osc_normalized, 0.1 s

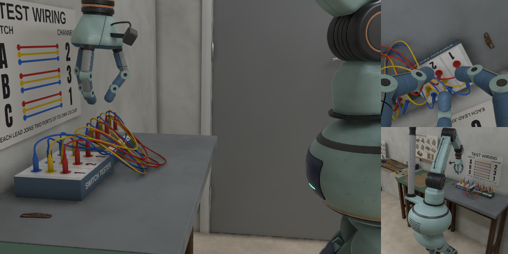R 505 165 204, 7 1 -100, 87 49 6, 30, tips 0 -23 147, 20 11 147, -20 11 147. Base. Camera 224 885 308, 13 -97 -22, -99 -14 0

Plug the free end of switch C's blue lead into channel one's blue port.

[-0.090, 0.003, 0.010, 0.000, 0.000, 0.000, 0.58, 0.000, 0.000, 0.000, 0.000, 0.000, 0.000, 0.000, 0.000, 0.000, 0.000, 0.000, 0.000]
